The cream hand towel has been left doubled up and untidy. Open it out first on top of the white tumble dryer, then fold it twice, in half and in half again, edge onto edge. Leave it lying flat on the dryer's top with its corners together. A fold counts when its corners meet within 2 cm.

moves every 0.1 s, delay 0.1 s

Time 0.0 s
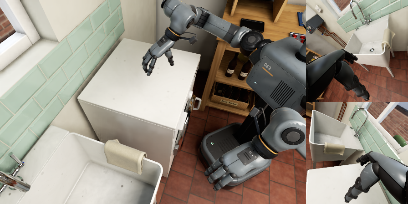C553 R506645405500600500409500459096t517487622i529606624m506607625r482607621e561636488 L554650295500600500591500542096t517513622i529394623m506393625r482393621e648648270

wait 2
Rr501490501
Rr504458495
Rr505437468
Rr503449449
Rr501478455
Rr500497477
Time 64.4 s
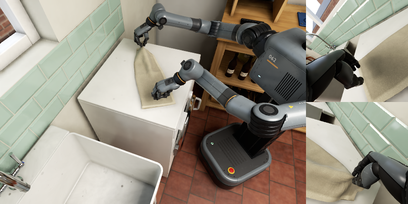C553 R479683500495600499402495483002t514531624i524549624m506550621r486543556e591663504 L508690400487599498598514516030t517476624i526430625m506430625r487460567e589635329

Ri500504500
Ri500501500
Ri500499499
hold
hold
R501502504t503498500i501511501m500513503r500498511
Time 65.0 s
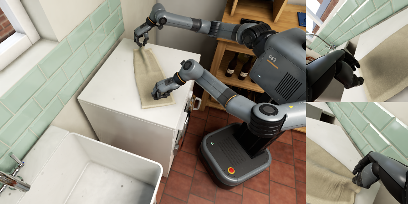C553 R479683500495600499402495483003t514532623i524552623m506551621r486543556e591663504 L508690400487599498598514516030t517476624i526430625m506430625r487460567e589635329

R501503507500500499500t503492500i501515501m500518503
R502504509t502487500i502519501m500518502
R502504509500499499500t501486500i502517501m500517501
R502504509
R501504509
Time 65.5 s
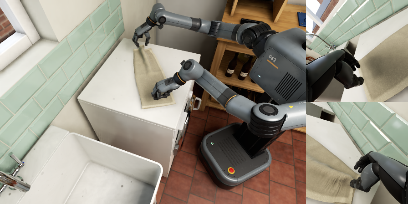C553 R480685504496600499402496483039t517519623i526575625m506574625r487541567e591663504 L508690400487599498598514516030t517476624i526430625m506430625r487460567e589635329

R501505509501499500500
R501507508
R501509506
R501512503
R501513501
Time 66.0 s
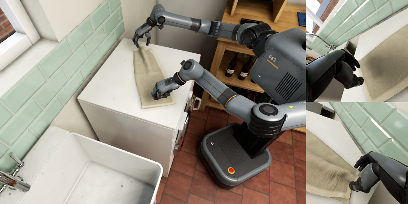C553 R480690508496600499402496482046t517516623i526578625m506578625r487541567e592664504 L508689400487599498598514516030t517476624i526430625m506430625r487460567e589635329

R501513500
R501513500
R500512500
hold
R500501500
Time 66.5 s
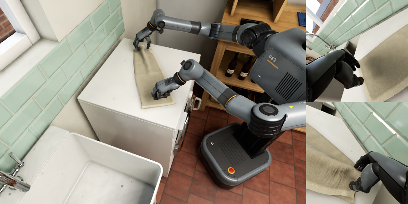C553 R481696508496600500402496482046t517516623i526578625m506578625r487541567e593666503 L508690400487599498598514516030t517476624i526430625m506430625r487460567e589635329

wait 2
Rt500505501i499495500m500495500
hold
Rt500505500i499494500m500494500
Rt500505500i499494500m500494500
Rt500505500i499494500m500494500
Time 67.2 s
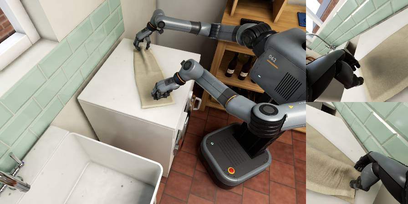C553 R481696508496600500402496482036t517520624i526573625m506573625r487541567e593666503 L508690400487599498598514516030t517476624i526430625m506430625r487460567e589635329

Rt500505500i499494500m500494500
Rt500505500i499494500m500494500
Rt500505500i499494500m500494500
Rt500505500i499493500m500494500
Rt500506500i499493500m500494500
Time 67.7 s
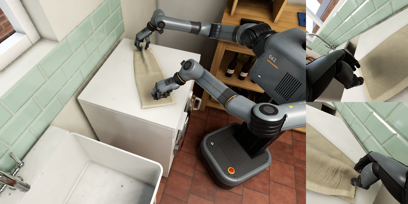C553 R481696508496600500402496482019t517528624i525563625m506564625r487541567e593666503 L508690400487599498598514516030t517476624i526430625m506430625r487460567e589635329

Rt500506500i499493500m500494500
Rt500506499i499493499m500494499
Rt500507499i499492499m500494499
Rt500507499i499492498m500494499
Rt500502499m500494499
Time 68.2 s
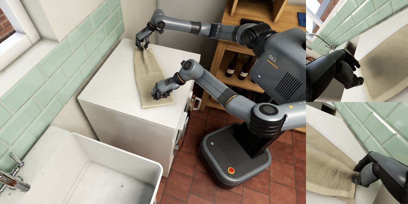C553 R481696508496600500402496482006t517533624i524555626m506556625r487541567e593666503 L508690400487599498598514516030t517476624i526430625m506430625r487460567e589635329

Ri500497499m500494499
Rm500493499
Rt502516496i499493498m500495497r500500499
Rt503528491i499487495m500491494r500500497
Rt504536485i499483492m500487491
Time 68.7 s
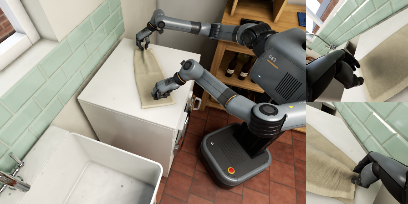C553 R481696508496600500402496482005t516531624i524553625m506551626r487541567e593666503 L508690400487599498598514516030t517476624i526430625m506430625r487460567e589635329

Rr500500497
Ri499482492r500500497
Rr500500497
Rr500500497
Rm500485491r500500497
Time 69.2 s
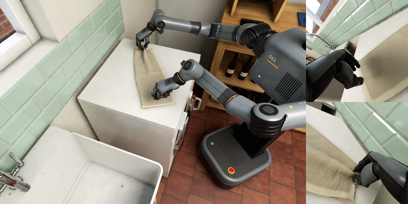C553 R481696508496600500402496482002t516534624i524553625m506552625r487541562e593666503 L508690400487599498598514516030t517476624i526430625m506430625r487460567e589635329

R499497499
R498490498r500501497
R497482497499500501500
R495474496499500503500
R494469496499500503500r500501499
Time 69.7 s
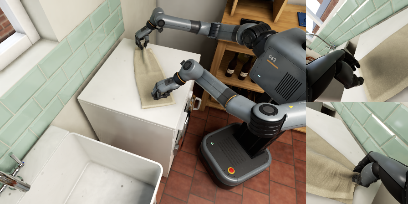C553 R480692508496600499402496482002t516534624i524553625m506552625r487542557e592665503 L508690400487599498598514516030t517476624i526430625m506430625r487460567e589635329

R494469496500500503500
R494473496500500503500
R496479496
R498486498499500501500
hold
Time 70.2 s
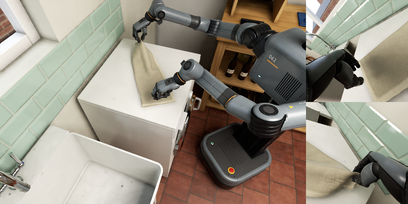C553 R477677505491600498402491482002t516534624i524553626m506552625r486542557e589661504 L508690400487599498598514516030t517476624i526430625m506430625r487460567e589635329

R500499500
hold
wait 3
R504504502501500498500
R507510503501500496500
R510514504501500495500
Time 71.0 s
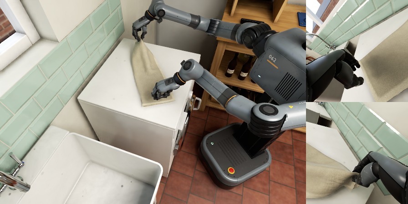C553 R477677505491600498402491482002t516534624i524553626m506552625r486542557e588660504 L508690400487599498598514516030t517476624i526430625m506430625r487460567e589635329

R510517505501500494500
R504517503501500495500
R496517500501500497500
R491516498
R489515497
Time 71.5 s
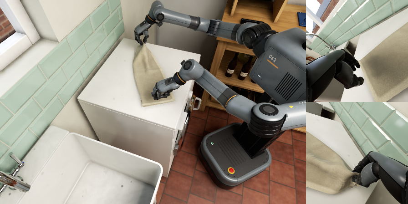C553 R479686507500600500402500482002t516534624i524553625m506552625r486542557e588661503 L508689400487599498598514516030t517476624i526430625m506430625r487460567e589635329

R492515497
R495515498
R498515499
R499513500
R500508500
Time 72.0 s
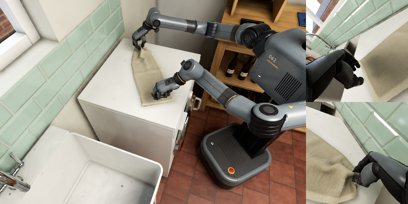C553 R476695506500600500402500482002t516534624i524553625m506552625r486542557e586664501 L508689400487599498598514516030t517476624i526430625m506430625r487460567e589635329

hold
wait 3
Rt504530487i499484493m500488492r500500501
Rt502516494i500496497m500498496r500499504
Rt501500499i501509499m500510499r500500507
Rt501493500i501512499m500512500r500498508
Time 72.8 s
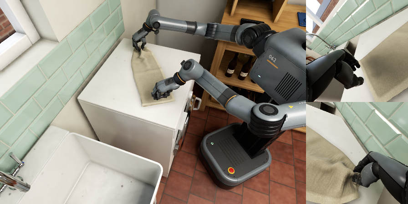C553 R476696506500600500402500482003t516535623i524555625m506555624r487542559e586664501 L508690400487599498598514516030t517476624i526430625m506430625r487460567e589635329

Rt501490500i501511499m500511500r500499506
hold
Rt500497500i500502500m500502500
hold
Rt500501500m500499500
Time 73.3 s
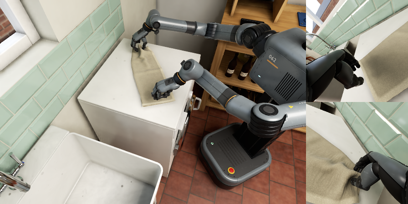C553 R476696506500600500402500482023t517527623i525567624m506566624r487541566e586664501 L508690400487599498598514516030t517476624i526430625m506430625r487460567e589635329

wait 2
R501498501500501500500t500497500i500503500m500503500
R501496503500503500500
R501495505500505500500
R500494505500506500500
R500494505500505500500
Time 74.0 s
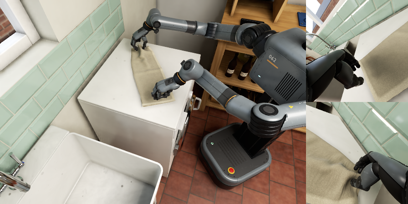C553 R476694508500600500401500487028t517524623i526569624m506569624r487541566e587664501 L508689400487599498598514516030t517476624i526430625m506430625r487460567e589635329

R501495504500504500500
hold
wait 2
Rt500505500i500496500m500496500
hold
Ri500496500m500496500
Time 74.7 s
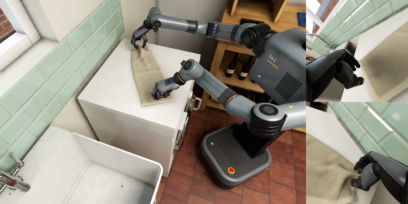C553 R476693509500600500400500492025t517526623i525567624m506567624r487541566e587663502 L508690400487599498598514516030t517476624i526430625m506430625r487460567e589635329

Rt500503500i500496500m500495500
Rt500503500i500496500
Rt500503500i500496500m500495500
Rt500503500i500496500m500495500
Rt500503500i500496500m500495500
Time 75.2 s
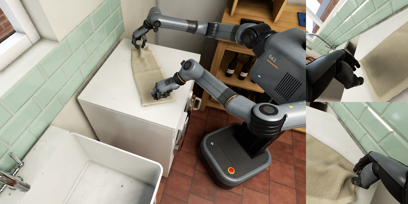C553 R476693509500600500400500492013t517531623i525561624m506561624r487541566e587663502 L508690400487599498598514516030t517476624i526430625m506430625r487460567e589635329

Rt500503500i500496500m500495500
Rt500503500i500496500m500495500
Rt500504500i500495500m500495500
Ri500495500m500495500
Rt500505500i499495500m500494500
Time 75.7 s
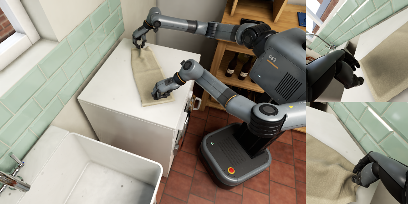C553 R476693509500600500400500492004t517535624i524556625m506554625r487541566e587663502 L508690400487599498598514516030t517476624i526430625m506430625r487460567e589635329

Ri499494499m500494499
Rt500502500i499493499
Rt501514496i499492498m500492496r500500499
Rt502526490i499487495m500487493r500500497
Rt504535484i499483492m500483489
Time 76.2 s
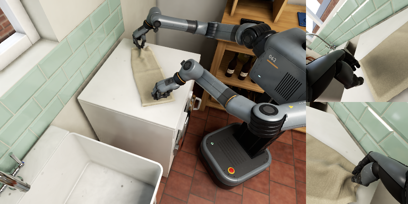C553 R476693509500600500400500492001t517534625i524552625m506551626r487541566e587663502 L508690400487599498598514516030t517476624i526430625m506430625r487460567e589635329

Rr500500497
Rm500483490r500500497
hold
Rr500500497
hold
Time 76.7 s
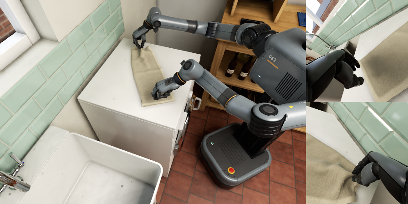C553 R476693509500600500400500492000t516535624i524552625m506551626r487541561e587663502 L508690400487599498598514516030t517476624i526430625m506430625r487460567e589635329

R499496499r500501497
R499490499500500501500e500495503
R498483498500499503500r500501498e501493504
R497475496500499504500r500501498
R496470496499499504500
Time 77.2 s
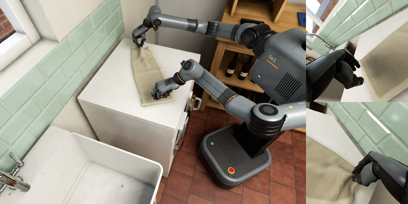C553 R475689509498600500400498491000t516536624i524552625m506551626r487542558e587662503 L508690400487599498598514516030t517476624i526430625m506430625r487460567e589635329

R496471496499498504500
R496474496500498504500
R497480497500499503500
R499487498499500502500
R500494499
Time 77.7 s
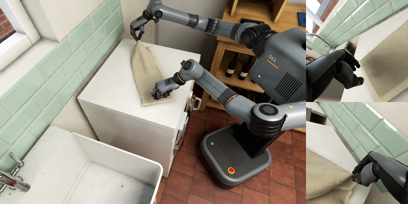C553 R473675507491600499401491489000t516536624i524552625m506551626r486543556e586658503 L508690400487599498598514516030t517476624i526430625m506430625r487460567e589635329

hold
hold
hold
hold
hold
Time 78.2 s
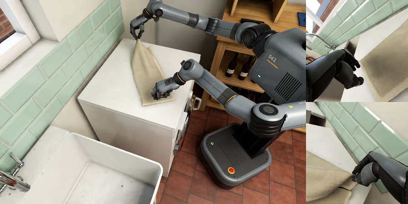C553 R473673506490599498401490489000t516536624i524552625m506551626r486543556e586658503 L508690400487599498598514516030t517476624i526430625m506430625r487460567e589635329

hold
R508501502501499499500
R517501505501498498500
R527502508500497496500
R534503511500497495500
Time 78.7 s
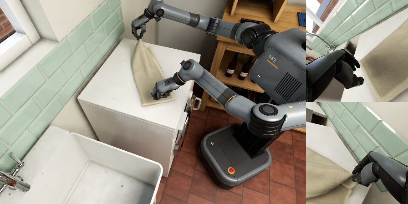C553 R478674508492600499401492487000t516536624i524552625m506551626r486543556e590659505 L508690400487599498598514516030t517476624i526430625m506430625r487460567e589635329

R538504512501497494500
R540504512501496493500
R540504511501496493500
R537506511501496493500
R527512508501497495500
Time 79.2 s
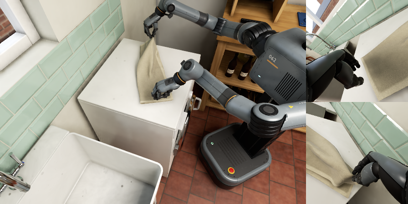C553 R499676514503600501402503480000t516536624i524552625m506551626r486543556e603663509 L508690400487599498598514516030t517476624i526430625m506430625r487460567e589635329

R514519503
R500522499
R489520496
R484518495499500501500
R483516495499500503500
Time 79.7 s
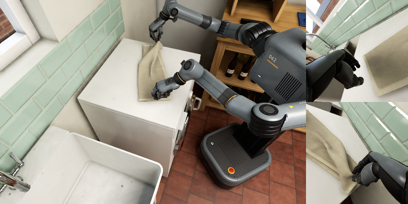C553 R502686515506600501403506479000t516536624i524552625m506551626r486543556e605666508 L508689400487599498598514516030t517476624i526430625m506430625r487460567e589635329

R484517495500500503500
R485517495500500503500
R486516495499500503500
R489513496
R494507498500500502500
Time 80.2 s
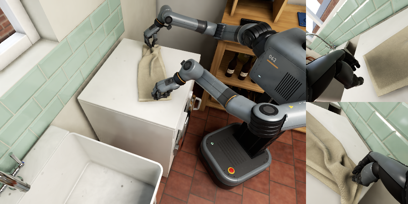C553 R493696512501600500402501478000t516536624i524552625m506551626r486543556e600669504 L508690400487599498598514516030t517476624i526430625m506430625r487460567e589635329

R499502499
hold
hold
R498493500
R496486500500500501500
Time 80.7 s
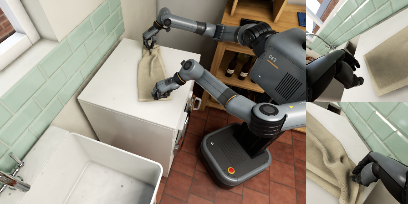C553 R492697512500600500402500479000t516536624i524552625m506551626r486543556e600669504 L508689400487599498598514516030t517476624i526430625m506430625r487460567e589635329

R494476499500501502500
R492469498499502503500
R490466498499502503500
R488468499499502503500e489486503
R483469498499502505500
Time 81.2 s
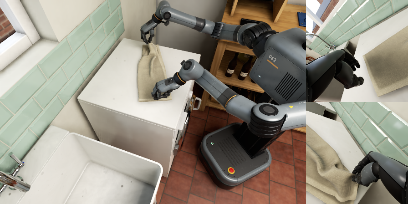C553 R488684511496600499402496481000t516536624i524552625m506551626r486543556e597666505 L508689400487599498598514516030t517476624i526430625m506430625r487460567e589635329

R480471498499502506500
R476474497499503506500
R474477496499504507500
R472481495500504508500
R471485495500503508500
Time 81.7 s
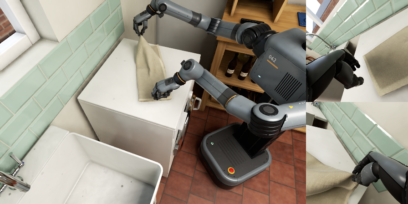C553 R476668510485599497402485486000t516536624i524552625m506551626r486543556e588659504 L508689400487599498598514516030t517476624i526430625m506430625r487460567e589635329

R470489495499503508500
R471494494499504508500
R471498494499504509500
R472500495499503509500
R477500496500503508500
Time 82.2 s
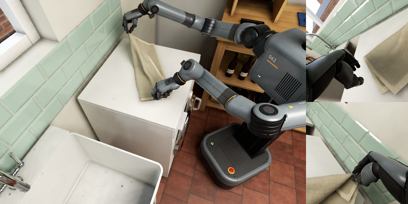C553 R459663507471596498405471493000t516536624i524552625m506551626r486543556e579657499 L508689400487599498598514516030t517476624i526430625m506430625r487460567e589635329

R483500497500502506500
R491500498500501503500m500482489
hold
hold
hold
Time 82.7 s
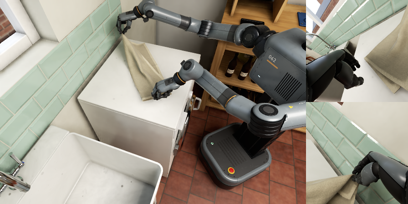C553 R451663506463593498407463496000t516536624i524553625m506551626r486543556e574658496 L508690400487599498598514516030t517476624i526430625m506430625r487460567e589635329

hold
hold
L502501506500501502500
L505502513499502505500
L508503520499502507500
L510504525499503508500
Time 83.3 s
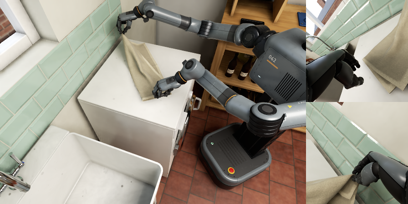C553 R451663506463593498407463496000t516536624i524553625m506551626r486543556e575658496 L509690404482598497597519514030t517476624i526430625m506430625r487460567e589636330

L511505527499504508500e498503515
L510505526499504509500e499501514
L508503521500503507500
L506503515500502505500
L503502508
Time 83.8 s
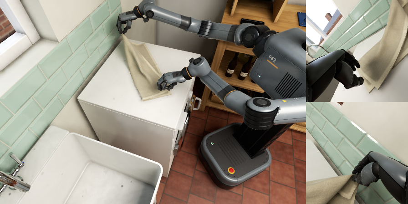C553 R451664506463593498407463496000t516536624i524553625m506551626r486543556e575658496 L513692417468595497594532508030t517476624i526430625m506430625r487460567e588638337

hold
L500500500500500500500
hold
L501500500
L501504500
L501509499
L501513499
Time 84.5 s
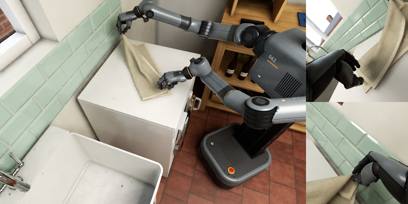C553 R451663506463593498407463496000t516536624i524553625m506551626r486543556e575658496 L514693418466594497594534507030t517476624i526430625m506430625r487460567e589639339

L501514500
L501513500
L501511500
L501507500
hold
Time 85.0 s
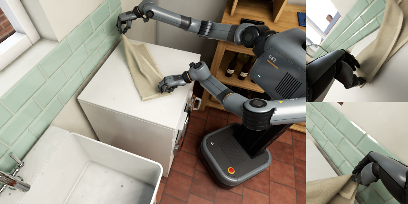C553 R451663506463593498407463496000t516536624i524553625m506551626r486543556e575658496 L514700418466594497594534508029t517476623i526430625m506430625r487460567e589643339

hold
Lt500503501
R499502500 L500502499
R496507501500500501500 L503502497t500504501
R492514501 L507502494
R490521502500500501500 L511502490t499505501e500497488
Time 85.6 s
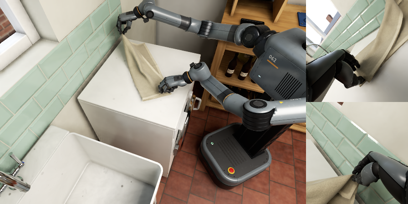C553 R450666507462593498407462496000t516536624i524553625m506551626r486543556e574659495 L515700418466594497594534507027t518474623i526430625m506430625r487460567e589643338

R488524503 L513502488t499506501e501497485
R487525503500500502500 L514502488e501498486
R487525502 L514503488t498507500e502497484
R489522502500500501500 L513503489t498507500
R491517502500500501500 L510502491t498508500
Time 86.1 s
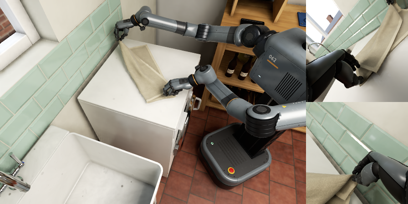C553 R444679508461592498408461496000t516536624i524553625m506551626r486543556e569661490 L522700412466594498594534507028t518474623i526430625m506430625r487460567e590641330

R495509501 L506502494t498508501
hold
Lt497507501
hold
Lt498507501
R500500500
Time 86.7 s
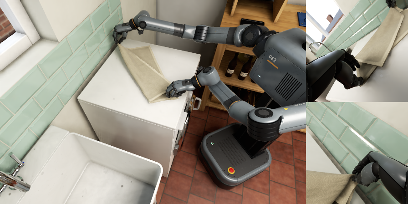C553 R442682509460592498409460496000t516536624i524553625m506551626r486543556e568661488 L524700410466594497594534508030t517476623i526430625m506430625r487460567e590641329

Lt498507501
R500501500 L500503499500500499500t498511501i500497500m500497500
R500505498 L500504500500501497500t498512501
R500510496500500499500 L499505500500502493500t498513501
R501515494500500497500 L497506499500503489500i500499500
R501518493500500497500 L496507499500504487500t499513501
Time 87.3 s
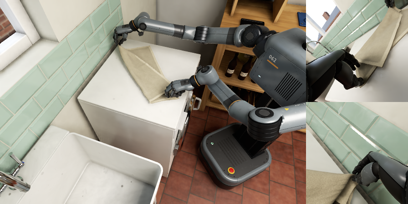C553 R442686507462592498408462496000t516536624i524553625m506551626r486543556e568662488 L524701410475597499597525505035t516478623i526427625m506427625r487460567e590640328

R500519493500500497500 L496508500500504487500
R500518493500500497500 L497508500500504488500
R500514494500500498500 L498508500500503490500
R500509496501500499500 L499508500500502493500
R500503499501500499500 Lt500509500
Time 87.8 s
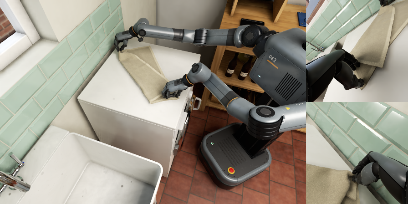C553 R443694504465594498406465496000t516536624i524552625m506551626r486543556e568665486 L522702411494600500600506500038t516482624i526427625m506427625r487460567e590639329

hold
Lt501508500
Lt501507500m500499500
Rt504530487i499484493m500484490r500500501 Lt501499500i500505500m500504500
Rt503516494i500496498m500497495r500499504 Lt501496500m500505500
Rt501494499i501513500m500513498r500497507 Lt501496500i500505500m500505500
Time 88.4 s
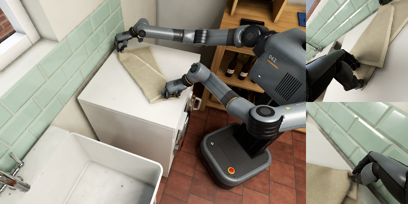C553 R443694504466594499406466496000t516536624i524553625m506551626r486543557e568665486 L522702411495600500600505500037t516482623i526429625m506429625r487460567e589639330

R499501500t501484500i502519500m500517499r500499506 Lt501496500i499506500m500505500
Rt500480500i502518499m500518499r500500506 Lt501496500m500505500
Rt500487500m500513500r500500504 Li499506500m500505500
Rm500506500 Lt501495501i499506500m500505500
Rt500500501i500501500 Li499506500m500505500
